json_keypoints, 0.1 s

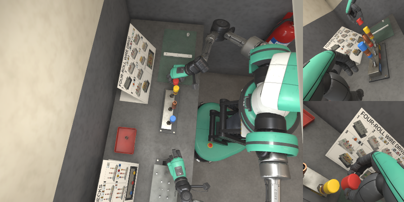R 466 -100 245, 0 -1 -100, 100 0 0, 25, tips 15 25 124, 24 65 125, 6 66 125, -10 43 56, -22 42 51. L 418 304 208, 14 -38 -91, -32 86 -40, 37, tips 15 -21 124, 24 -73 125, 6 -73 125, -10 -41 66, -21 -40 59. Base. Camera 493 336 1281, 8 -28 -96, -99 -13 -5
{"right": {"points": [466.1, -99.4, 365.3, 443.7, -100.2, 245.2, 488.9, -100.2, 245.3], "thumb": [14.8, 24.8, 123.9], "index": [23.9, 64.5, 125.2], "middle": [5.8, 65.5, 125.1], "ring": [-9.7, 43.4, 55.6], "little": [-21.5, 41.6, 50.9]}, "left": {"points": [400.8, 349.3, 318.0, 408.9, 328.6, 196.6, 427.0, 279.3, 219.8], "thumb": [14.7, -20.5, 124.2], "index": [24.3, -72.9, 125.3], "middle": [6.2, -73.1, 125.1], "ring": [-10.2, -40.7, 65.7], "little": [-21.0, -39.5, 59.1]}, "base": [0.0, 0.0, 0.000]}

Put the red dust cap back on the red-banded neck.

{"right": {"points": [462.9, -54.2, 366.4, 447.7, -55.0, 246.4, 478.4, -54.9, 246.4], "thumb": [17.3, 48.8, 116.4], "index": [21.9, 53.0, 121.7], "middle": [5.9, 54.0, 120.6], "ring": [-10.0, 43.0, 55.6], "little": [-20.8, 41.4, 51.2]}, "left": {"points": [400.9, 349.5, 317.9, 409.0, 328.6, 196.6, 427.0, 279.5, 219.8], "thumb": [14.8, -20.9, 124.1], "middle": [6.2, -72.9, 125.2], "ring": [-10.2, -40.6, 65.4], "little": [-20.8, -39.5, 59.1]}, "base": [-0.2, -0.2, 0.000]}
